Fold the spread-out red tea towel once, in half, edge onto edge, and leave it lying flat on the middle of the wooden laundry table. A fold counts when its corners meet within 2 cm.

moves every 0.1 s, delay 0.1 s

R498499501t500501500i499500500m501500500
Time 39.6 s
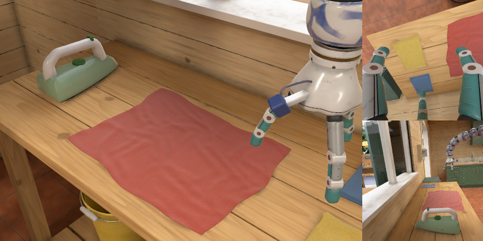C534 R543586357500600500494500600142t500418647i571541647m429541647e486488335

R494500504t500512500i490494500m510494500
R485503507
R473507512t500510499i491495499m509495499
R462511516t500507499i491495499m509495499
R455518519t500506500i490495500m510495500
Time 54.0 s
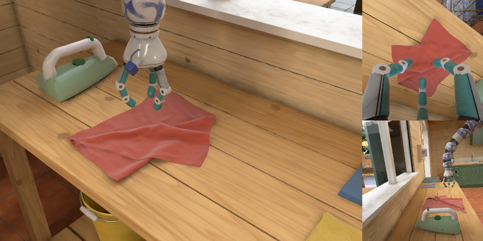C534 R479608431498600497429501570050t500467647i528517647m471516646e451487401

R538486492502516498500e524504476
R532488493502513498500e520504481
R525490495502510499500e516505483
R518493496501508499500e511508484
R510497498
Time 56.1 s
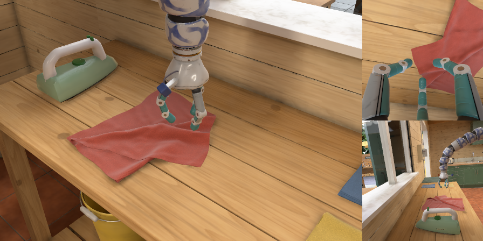C534 R499618427500600500451500587050t500467647i528517647m471516646e463507388

R499525501e500526499
R499522501e500525499
R499516500e500519498
hold
hold
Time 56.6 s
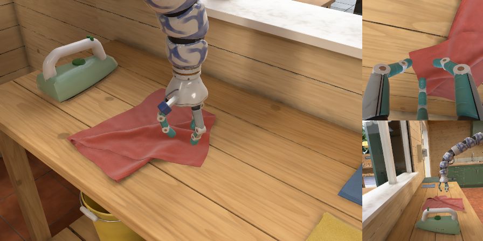C534 R499628427500600500451500587050t500467647i528517647m471516646e463517388

hold
hold
R500501500
R504507497500502500500
R508514494500503500500
R511523491500504500500
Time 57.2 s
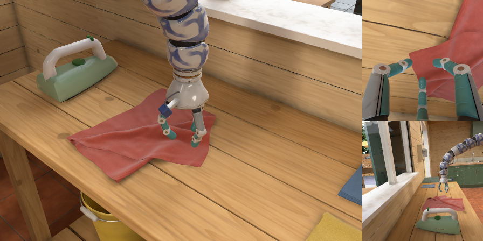C534 R500630427500600500452500588050t500467647i528517647m471516646e464519388

R512527490500505500500
R510527491
R507524493500503499500
R503519496
R500515500
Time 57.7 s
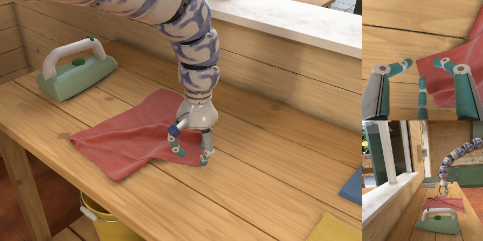C534 R505641422499600500457500590050t500467647i528517647m471516646e468529386

R500508500
hold
hold
hold
R499501501t500505500i497498501m503498501
R498501502
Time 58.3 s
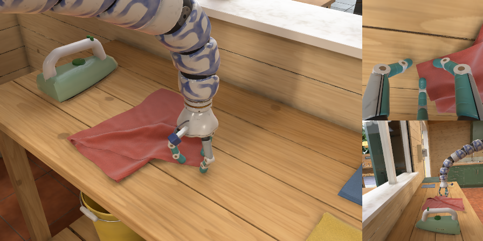C534 R505644422500600500458500591050t500467647i528517646m471516646e468532386

R497501503t500505500m504498500
R497502503t500505500i496498500m504498500
R497502503t500505500i496498500m504499500
R496502503t500505500i496499500m504499500
Rt500505500i496499500
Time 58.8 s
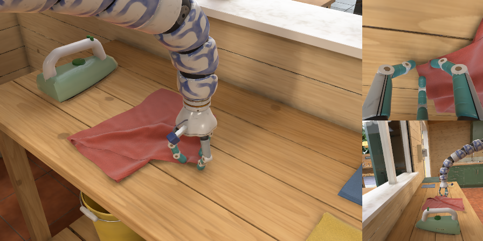C534 R504644423500600500458500591037t500475646i525513646m476513646e468532386

R496501502t500505500i496499501m503499501
R496501503t500505500m503499501
R496501503t500505500i497499501m503499501
R496502503t500505500i496499500m504499500
R495502503t500505500i496499500m504499500
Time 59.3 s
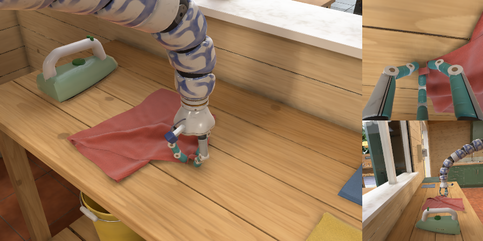C534 R503644424500600500458500591024t500483646i519510646m481510646e467531387

R495501503t500505500i496499501m504499501
R495501502t500505500m503499501
R495501502t500505500i497499501m503499501
R495502502t500505500i496499500m504498500
R495502503t500505500i496499500m504498500
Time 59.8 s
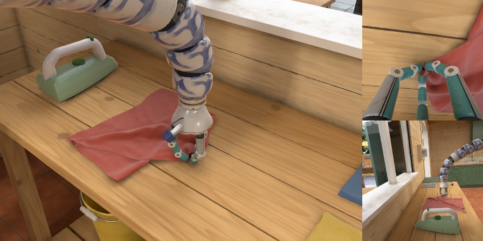C534 R502644425500600500458500591011t500491647i514507646m486507646e466531388

R495502503t500505500i496499500m504499500
Rt500505500i496499501m504499501
R495501502t500506499i496498500m504498500
R492496504t500502499i499500500m505498500
R488491505t500503498i498499499m503499499
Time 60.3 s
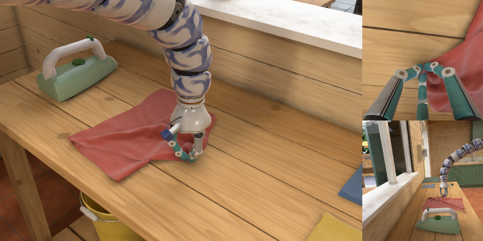C534 R501644425500600500458500591004t500495648i511506648m489506648e465530389

R486486506t500515492i484491490m516491490
R486483506t500525484i472484479m528484478
R488484507t500532476i464479467m535480466
R491487506m534479468
R493493504
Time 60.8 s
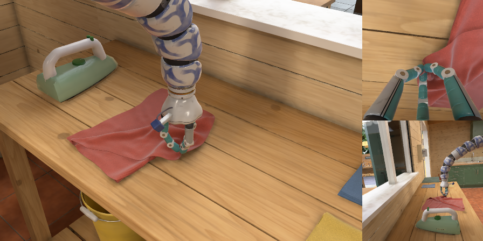C534 R496639428501600500458500591000t500497647i508507647m493506646e462524390

R496497502i466479469m533479469
Rt500530477
hold
hold
hold
R492498508501500500500
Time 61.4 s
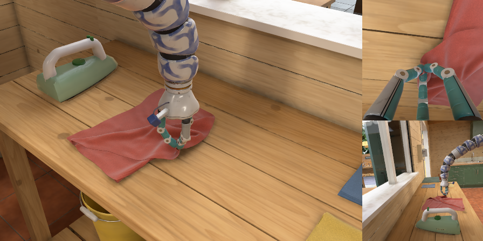C534 R495637429500600500458500591000t500497647i508506646m493505646e461523391

R483497517
R472496528501500499500
R465496537501500499500
R462495544502500498500
R464495549503501498500e474497533
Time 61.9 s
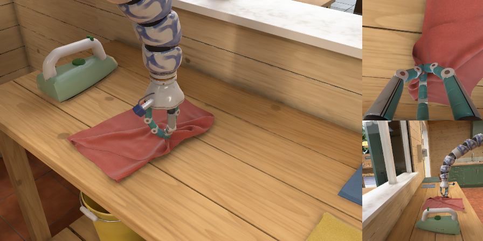C534 R485636439501600501458499591000t500497647i508506646m493505646e456522396

R469497555505505497500
R478498558508510496500
R486500557509514496500
R493502553510516496500
R498505548511518496500
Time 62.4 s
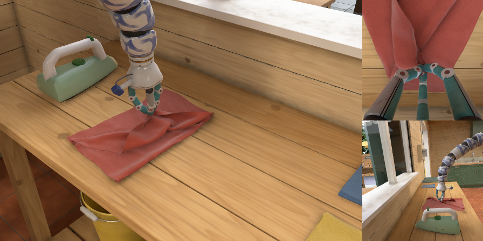C534 R475635465507599510469492595000t500497647i508506646m492506646e445522412

R502507545512519496500
R505509543511518497500
R508510541510517498500
R509510537509515498500
R510509532508513498500
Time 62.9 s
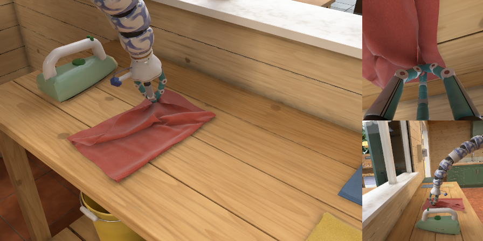C534 R477639485515596522495478598000t500496648i508506646m492506646e442528423

R508508524507511498500
R507506517506509499500t500530477i468480470m533480470
R505501511t500519485i477485480m524486480
R502500505502502499500t500496496i498497495m503498495
R499500501t500479499i514507500m487507500
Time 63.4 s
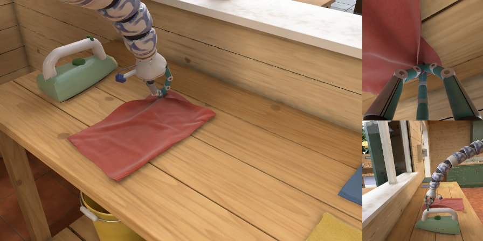C534 R481641495519594528508470595000t500495647i508505646m492505646e440537427

R499499501t500478500i517510502m484510501
R499498501t500481501i516510503m484510503
R499498501t500493500i507504501m492505501
R499498501t500499500m498501500
R499498503t500502500
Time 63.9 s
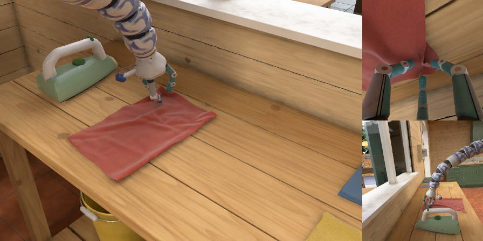C534 R481641496520594528508470595041t500471646i524514647m476514646e440537428

R500498508502500498500
R500498514504500497500
R500498519507500495500
R500498521508500495500
R501498522508500494500
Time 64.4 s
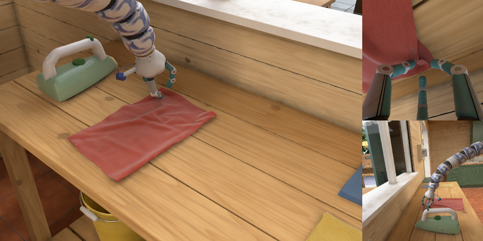C534 R481641502524592533507465593039t500473646i524514646m476514646e438540429

R500498523508500494500i499500500
R500498524508500494500
R500498523508500494500
R500498524508500494500
R500497521508500495500e491515504
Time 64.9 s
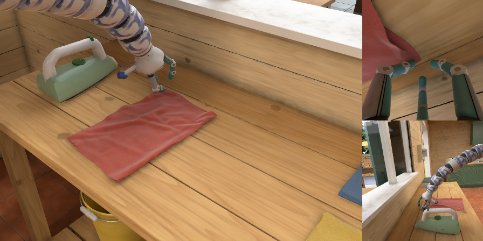C534 R482640512531585543503454589038t500473646i523514646m476514646e434545431

R499490515504500498500e494502504
R500479506499500501500
R499472494495500503500
R498470483493500505500
R497475471492500506500
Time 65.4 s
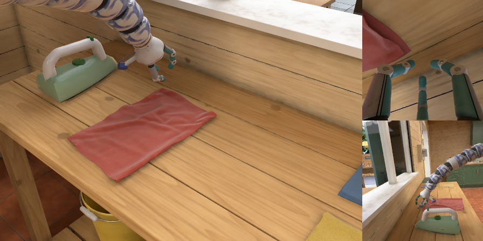C534 R482633516531584544503453588038t500473646i523514646m476514646e433543434

R498480463492500506500
R497489457491500506500
R497493459492500505500
R497494464493500505500
R497496468494500505500
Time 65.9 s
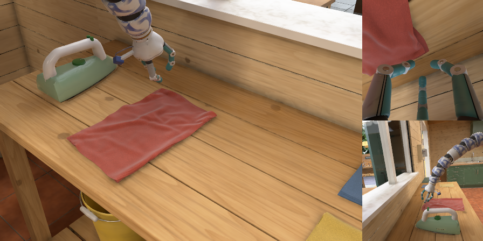C534 R481626499525591534506463593038t500473646i523514646m476514646e438523430

R497498474495500504500
R498497481496500503500
R499497487497500502500e505500491
Re504503492
hold
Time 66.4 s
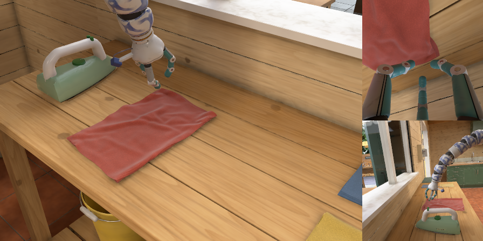C534 R480626489521594528508470595038t500473646i523514646m476514646e440518425

R499499498
hold
hold
R498502491497500502500t500487500i511506500m490506500
R496506481495500504500t500484500i514508500m487508500
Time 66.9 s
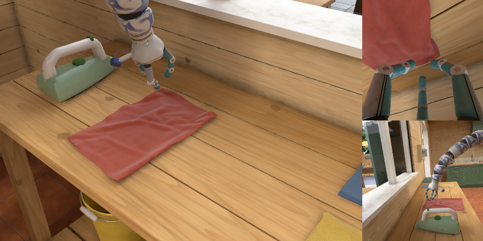C534 R480626489520594528508470595039t500473646i523514646m476514646e440518423

R495510468491500506500t500487500
R493513458489500508500
R492515452488500509500
R492517452488500508500
R493519457488500508500
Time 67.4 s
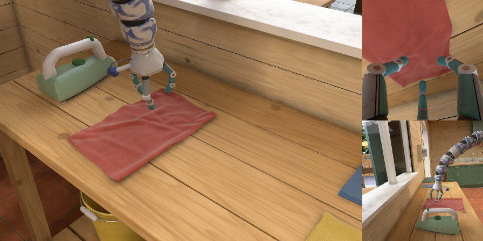C534 R477631472510598514511485598069t500457646i537522647m463522646e443519419

R494520464489500508500
R496521474491500506500
R496522482494500505500
R497521491
R499516496
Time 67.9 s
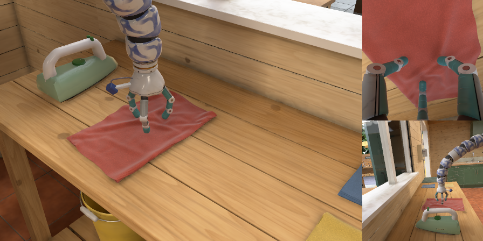C534 R475641459500600501512499599070t500457646i537522647m463522646e448525416

R505508495
R512503490
R520501484
R525501480m499500501
R528501478
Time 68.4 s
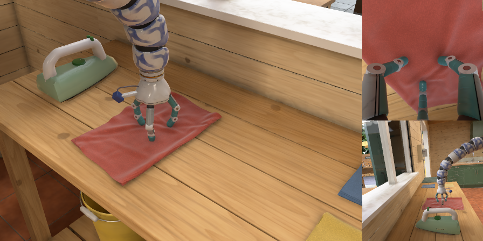C534 R480644454500600501512499599070t500458646i538522646m464522646e451529413

R528501478i499499500
R529501477499500500500t500499500m498499500
R528501477
R525501479m497499501
R523501481
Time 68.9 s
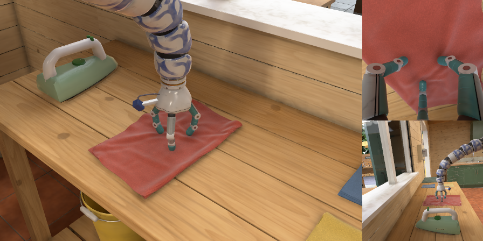C534 R493644445500600500511500599070t500457646i537522646m464521646e459531405

R520501485
R516501488
R509501493m496500501
R504501496i499499501
hold
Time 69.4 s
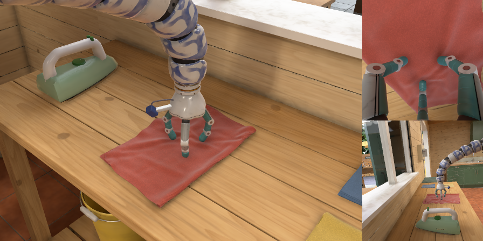C534 R500644439500600500511500599070t500457646i538522646m464521646e464533400

Rm496500501
Rm496500501
Ri498499500
R499497500500497500500
R498490501501490500500m496501500
R496483504502484500500m497501500
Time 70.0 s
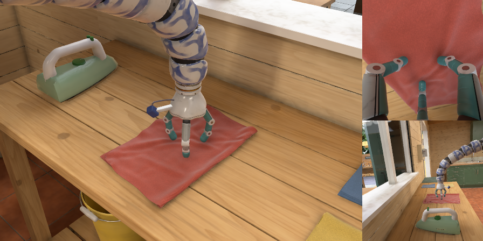C534 R500644439500600501509499600071t500457646i537521647m461521647e464533399

R491479510504480501500i500500499m501501499
R486481516504478501500t500510500i490494499m511495499e496490498
R480485523504477502500t500512501i489494500m511495500
R474488530504477502500t500512500i490494500m511495500
R469491536504478502500t500505500i496498500m505498500
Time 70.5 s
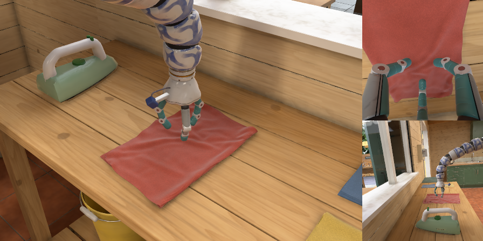C534 R495636446498600506477494597052t500467647i528516647m469518647e462528398

R467494539504478501500t500504500i497498500m505497500
R468496538505477501500t500503499i497498499m503498499
R471500533504479501500t500510497i488493496m511493496
R475504527504482501500t500501500i500500501m502499500
R480506522503487501500t500498501i503502501
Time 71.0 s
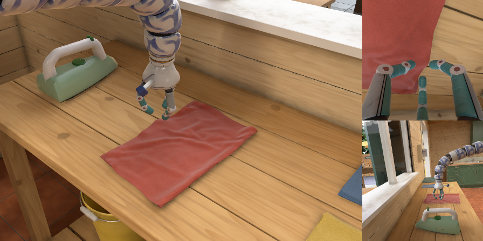C534 R481634462493599510446488583031t500476645i519511645m479512645e455533404

R483509516
R487509510
hold
hold
hold
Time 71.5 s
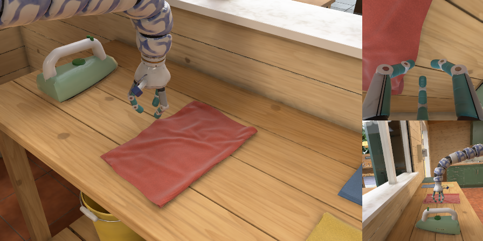C534 R476637468491599511439486578040t500472647i524514646m476514646e451539409

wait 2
R499507500
R499515500
R499518500
R499514501
R498508505
